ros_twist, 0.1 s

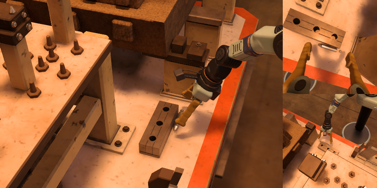R 501 -161 65, 46 6 -88, 12 -99 0, 100. Camera 289 702 934, 27 -68 -68, -94 -35 -3

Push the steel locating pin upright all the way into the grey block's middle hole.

twist: {linear: {x: 0.009, y: 0.011, z: -0.080}, angular: {x: 0.00, y: 0.20, z: -0.18}}
gripper: {position: 0.093}
